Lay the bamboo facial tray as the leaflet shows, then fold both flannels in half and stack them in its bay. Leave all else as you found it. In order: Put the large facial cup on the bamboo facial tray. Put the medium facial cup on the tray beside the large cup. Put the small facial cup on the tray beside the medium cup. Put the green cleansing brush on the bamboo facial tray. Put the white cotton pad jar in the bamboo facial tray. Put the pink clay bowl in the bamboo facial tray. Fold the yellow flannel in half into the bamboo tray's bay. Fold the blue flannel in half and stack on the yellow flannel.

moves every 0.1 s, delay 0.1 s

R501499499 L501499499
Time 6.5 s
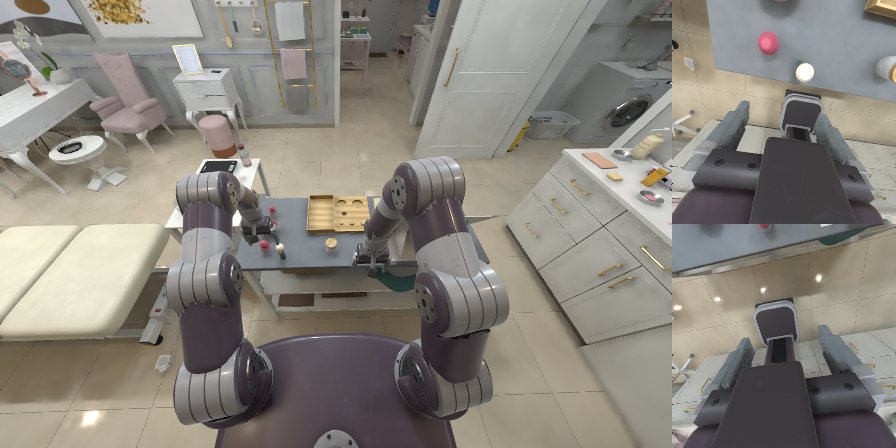C551 R530679344500600499600500502094e536558315 L431682377500600500600500502094e440575329 E498551

E491500
E467500
E433499
E399499
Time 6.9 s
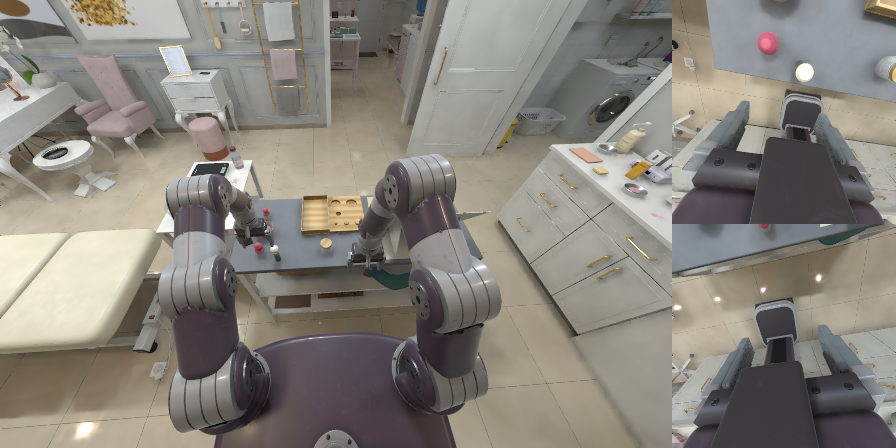C551 R523679345500600499600500508094e530558318 L422682372500600500600500508094e434575325 E495551

E374498
E363498
E367498
E386499
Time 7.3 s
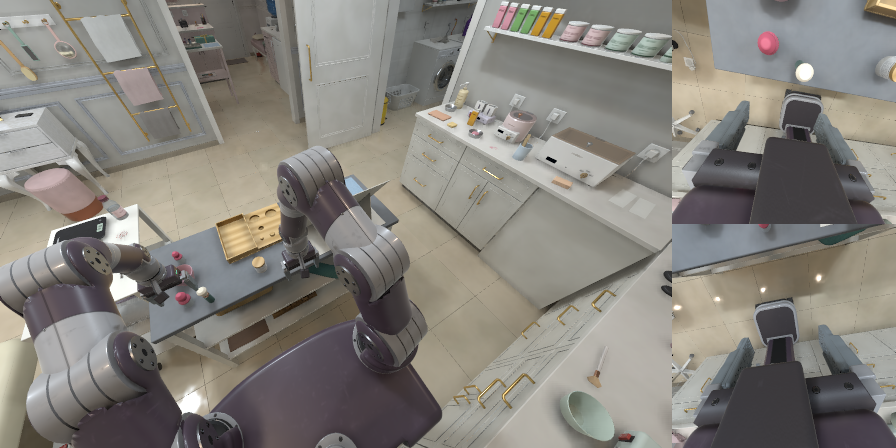C550 R464679342501600499583500556094e484558321 L363682316500600500583500556094e396575280 E465550

L501499499 E418499
hold
hold
hold
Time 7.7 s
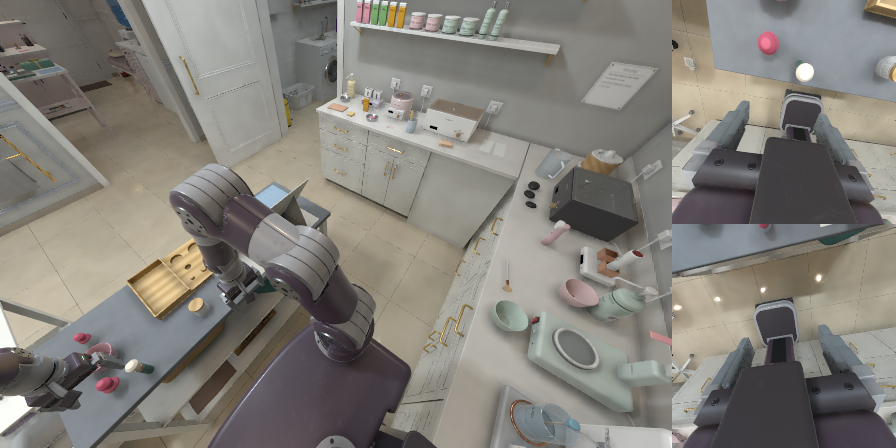C550 R429679323501600500559500581094e455558311 L342682265500600500559500581094e386575243 E446550

hold
hold
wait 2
B501499502
B503497510
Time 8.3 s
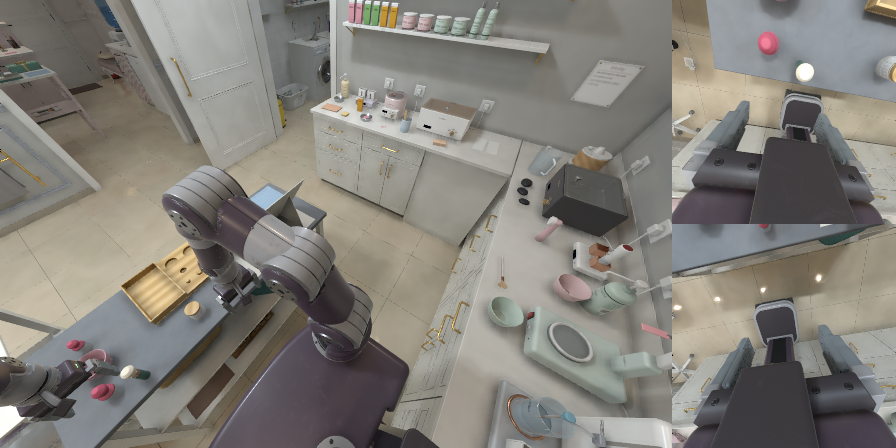C550 R428679322501600500558500581094e454558310 L342682263500600500558500581094e386575241 E445550

B507494522
B512491535
B516488546
R500500501 B519485556
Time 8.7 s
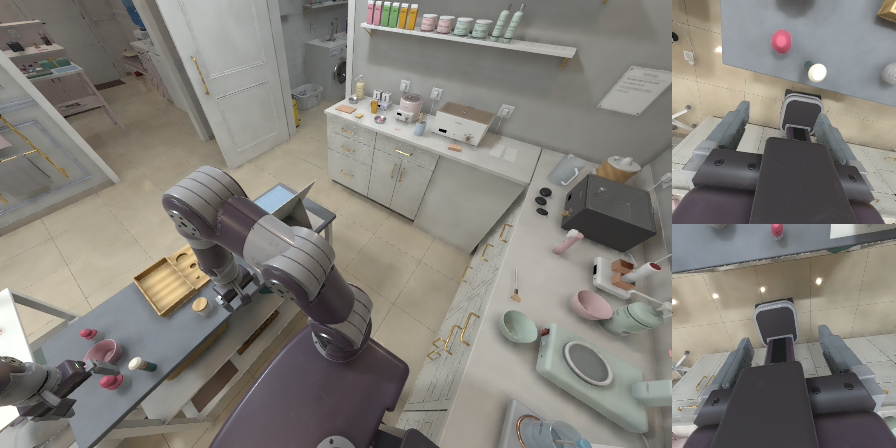C550 R427679323501600500558500581094e455558310 L342682263500600500558500581094e385575243 E445550

B523483565
B525482572
B527481577
B528480580
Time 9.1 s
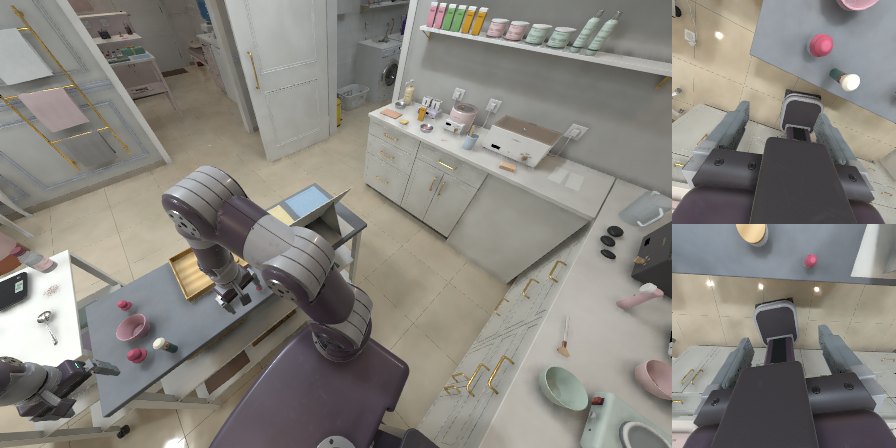C550 R427679322501600499558500581094e456558309 L342682263500600500558500581094e386575242 E445550

B528480581
B527480580
B526481576
B525482571
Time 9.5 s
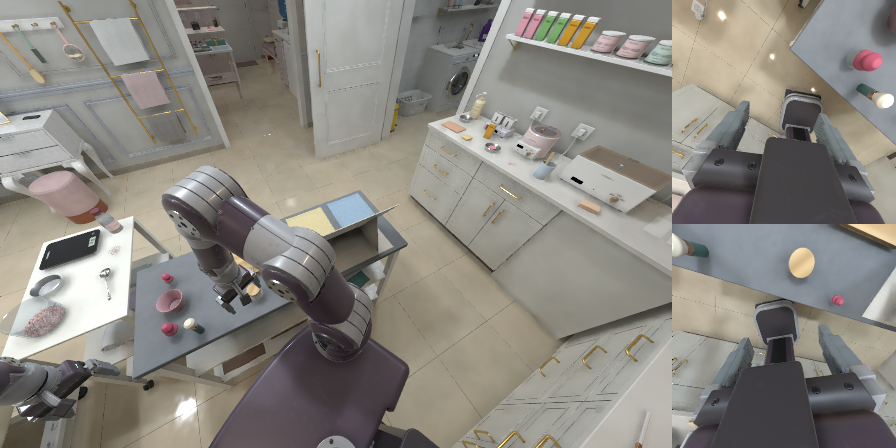C550 R428679322501600499558500581094e454558310 L342682263500600500558500581094e386575241 E445550

B522484563
B518486554
B514488543
B511491532
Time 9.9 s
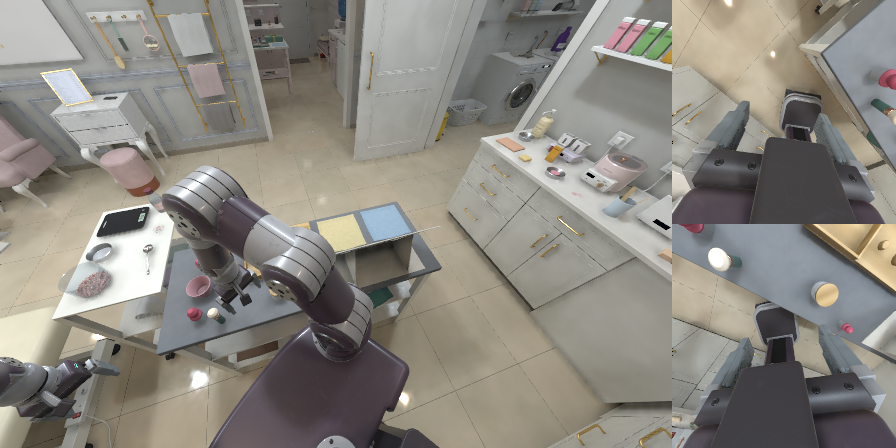C550 R428679322501600499558500581094e454558309 L342682262500600500558500581094e386575240 E445550

B507495519
hold
B498498502
B494496502
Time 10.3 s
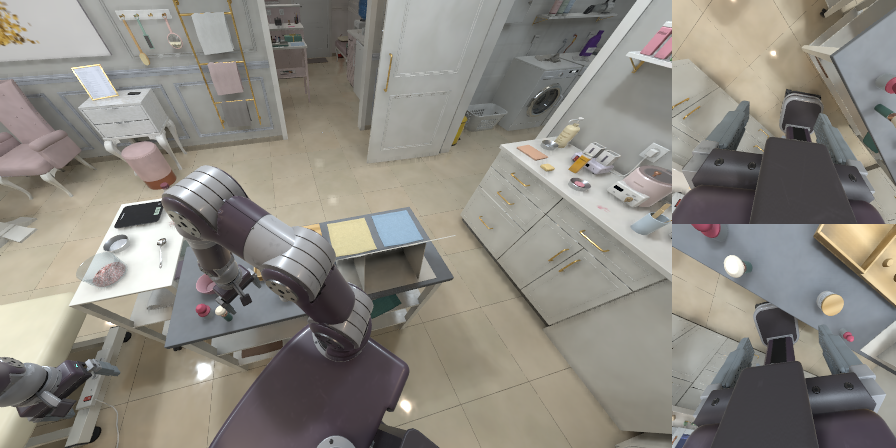C550 R428679322501600499558500581094e454558309 L342682262500600500558500581094e386575240 E445550

B490493505
B486491506
B483488508
B480485510
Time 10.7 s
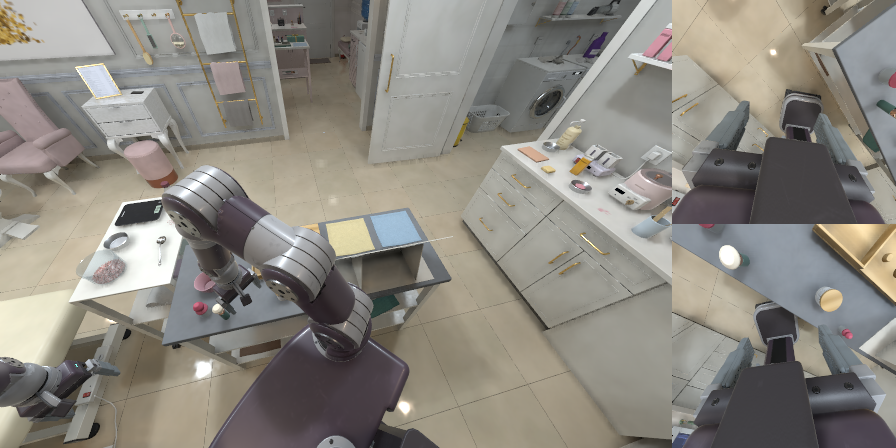C550 R428679322501600500558500581094e455558310 L343682263500600500558500581094e387575241 E445550

B476483512
B472481513
B469478515
B467475517
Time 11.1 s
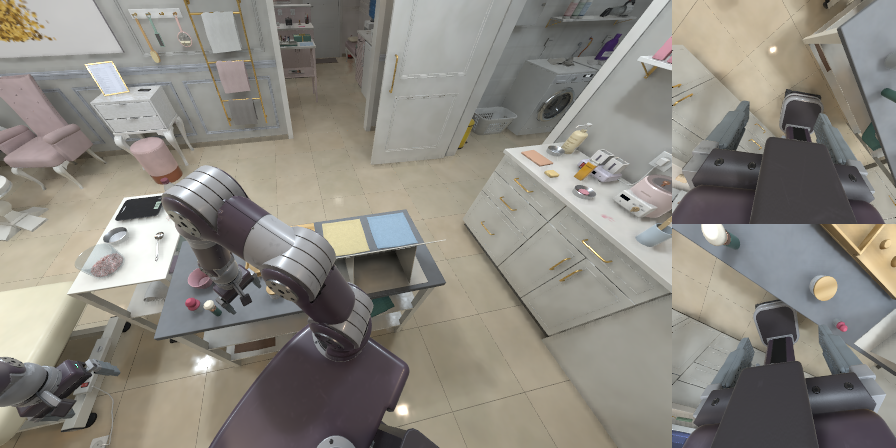C550 R428679322501600500558500581094e453558310 L342682263500600500558500581094e385575241 E445550

B463473518
B460471519
B457469521
B455467523
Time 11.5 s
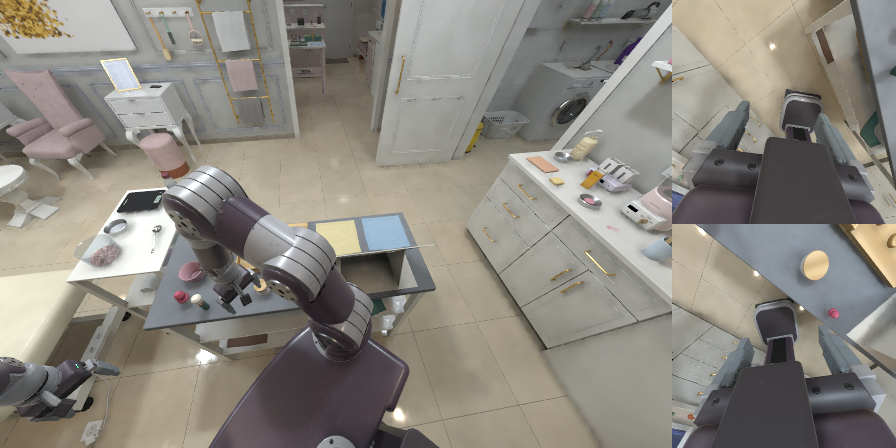C550 R428679322501600500558500581094e452558310 L342682263500600500558500581094e384575242 E445550

B452465524
B450463525
B448462526
B446460527
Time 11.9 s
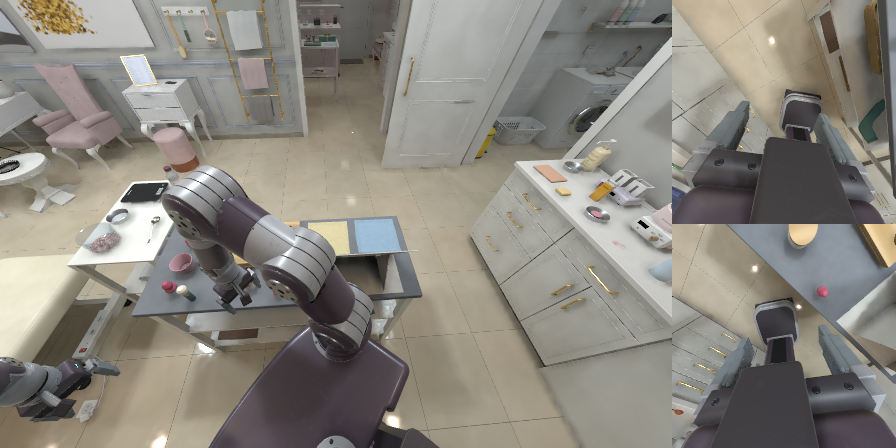C550 R428679322501600500558500581094e452558311 L342682263500600500558500581094e383575242 E445550

B444458528
B442457529
B441457529
B440456530
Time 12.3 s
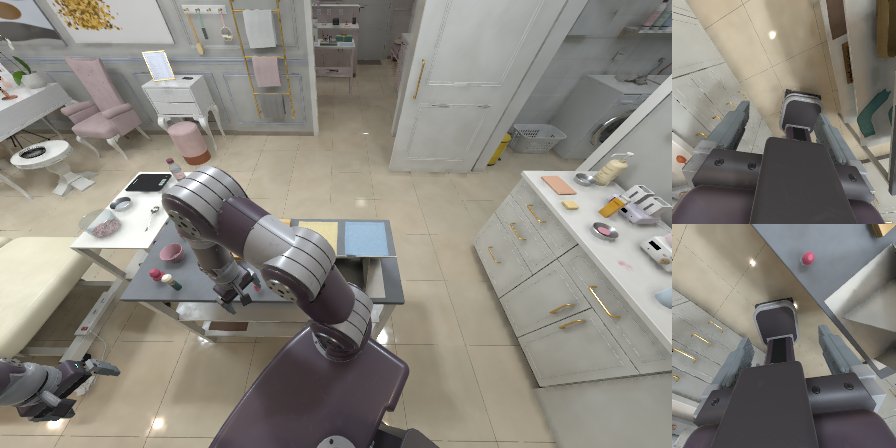C550 R428679322501600500558500581094e451558311 L342682263500600500558500581094e382575242 E445550

B438454531
B438454531
B437453531
B437453531
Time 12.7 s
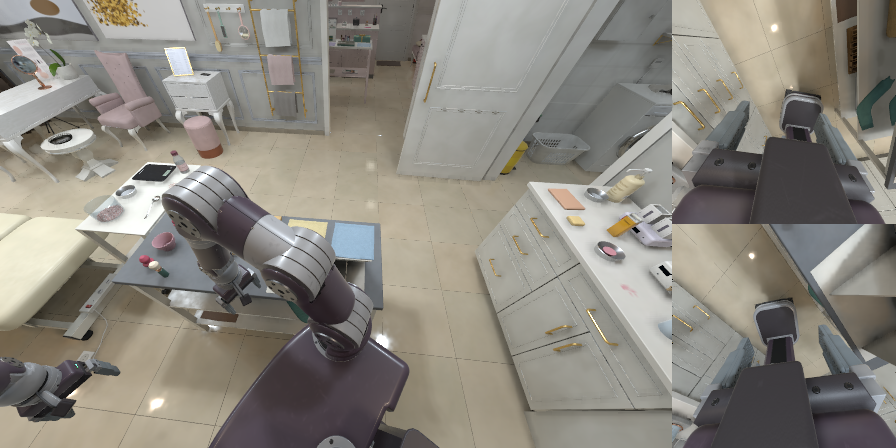C550 R428679322501600500558500581094e451558311 L342682263500600500558500581094e382575243 E445550

B437453531
B437453531
B437453532
B437454532
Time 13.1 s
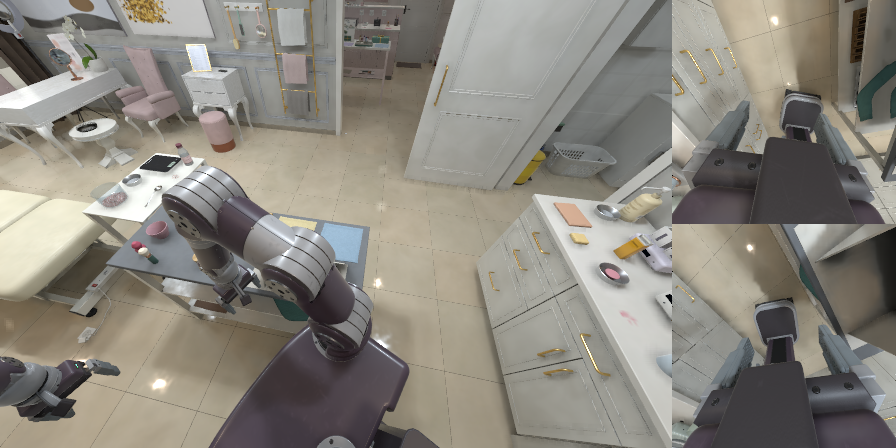C550 R428679322501600500558500581094e451558311 L342682263500600500558500581094e382575242 E445550

B438454531
B439454530
B440456530
B441457529
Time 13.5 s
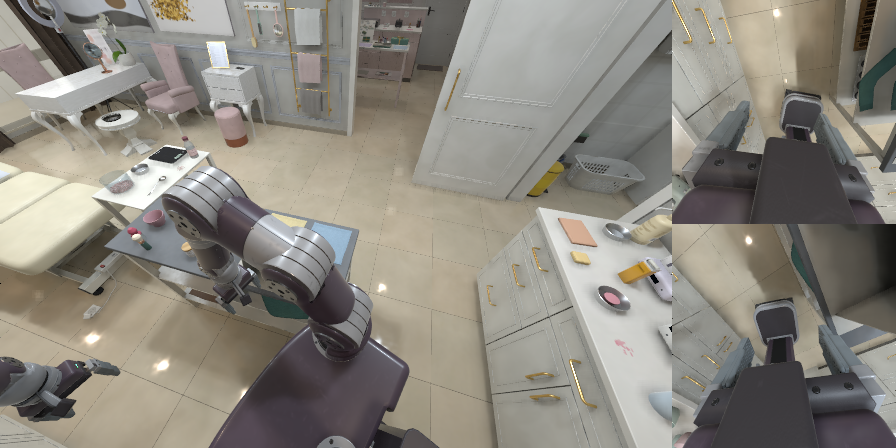C550 R427679323501600500558500581094e454558311 L342682263500600500558500581094e386575242 E445550

B443458528
B445459528
B446460527
B448462526
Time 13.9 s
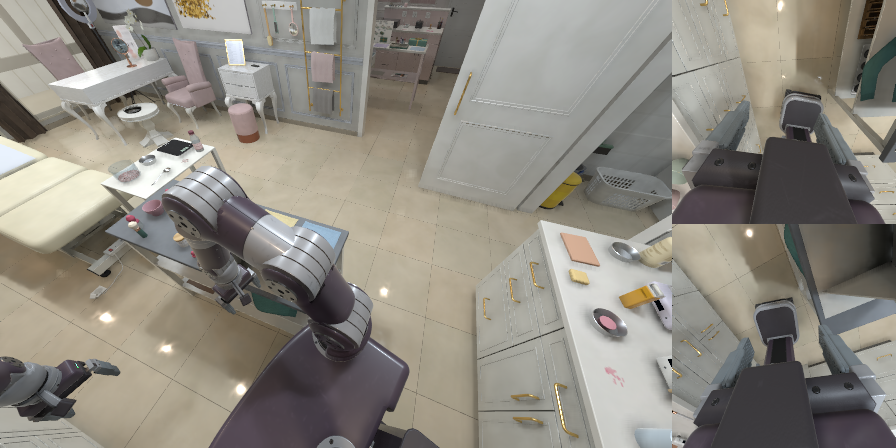C550 R427679322501600500558500581094e451558311 L342682263500600500558500581094e382575242 E445550

B451464524
B453465523
B455467522
B458469521
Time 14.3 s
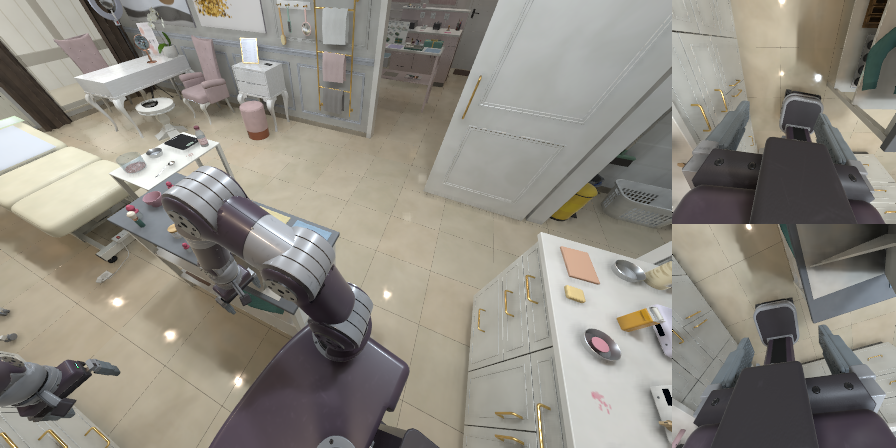C550 R427679322501600500558500581094e451558311 L342682263500600500558500581094e382575242 E445550

B461472519
B464474518
B467476516
B470479515
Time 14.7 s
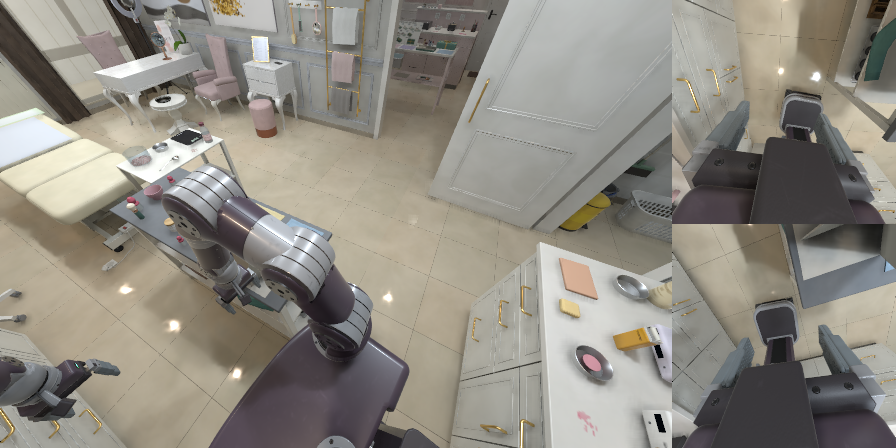C550 R427679322501600500558500581094e451558310 L342682263500600500558500581094e383575242 E445550

B474482513
B477484511
B481486509
B484488508
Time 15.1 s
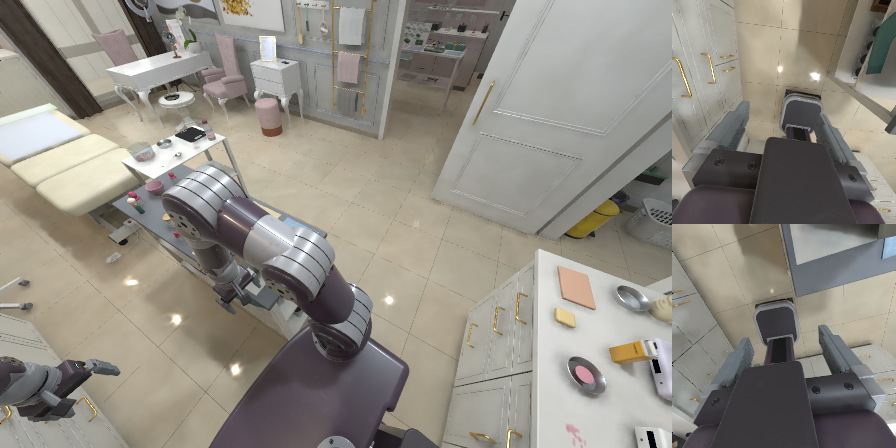C550 R427679322501600500558500581094e452558310 L342682263500600500558500581094e384575242 E445550

B488491506
B492494504
B495497503
B498498502
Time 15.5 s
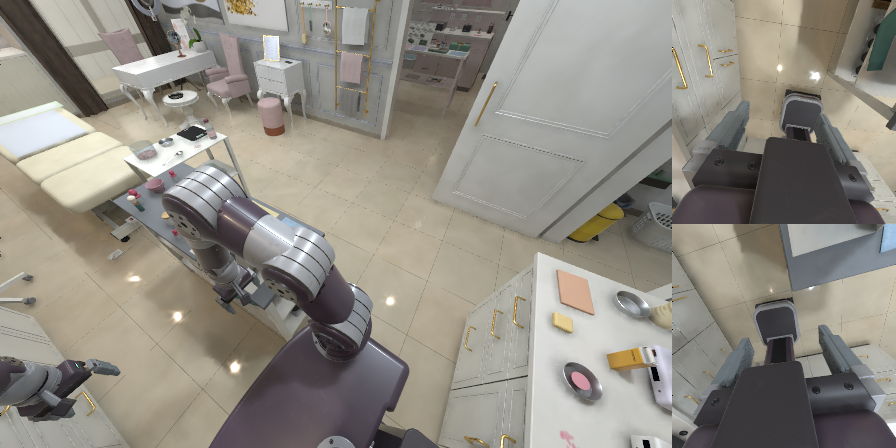C550 R427679322501600499558500581094e453558310 L341682263500600500558500581094e385575241 E445550

B499497502
B499493504
B498487506
B497482509
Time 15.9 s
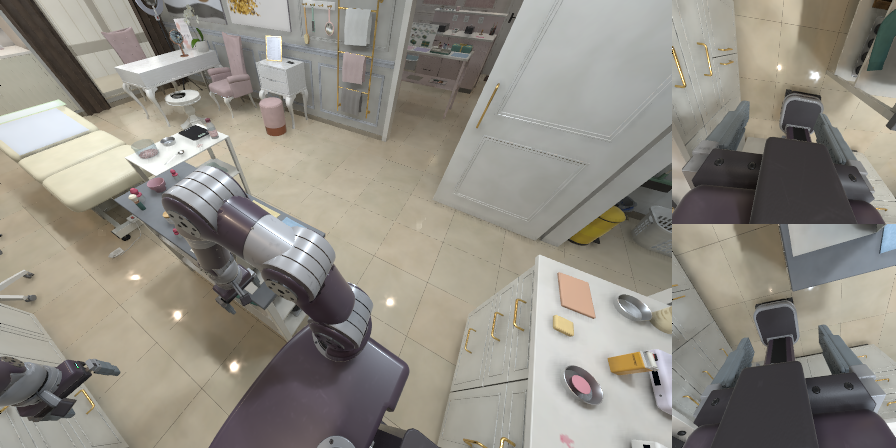C550 R428679323501600500558500581094e455558311 L342683263500600500558500581094e387575242 E445550

B496478512
B496474514
B495470516
B494466519
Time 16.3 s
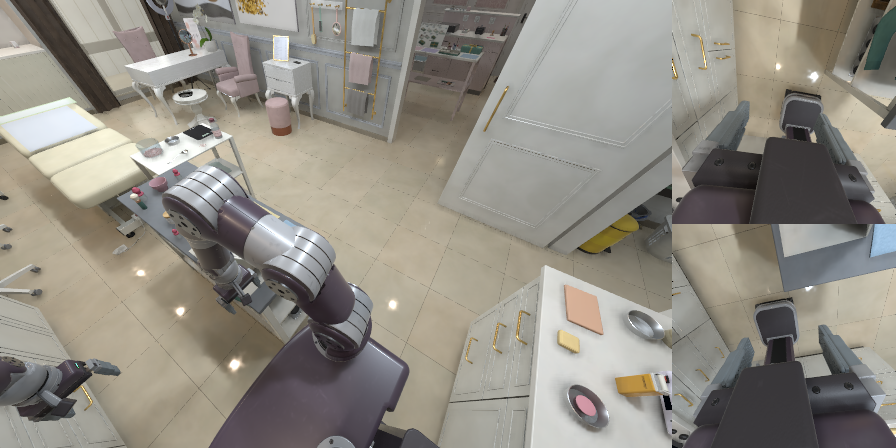C550 R428679322501600500558500581094e454558310 L342682263500600500558500581094e386575241 E445550

B493462521
B493457523
B493453525
B492450528
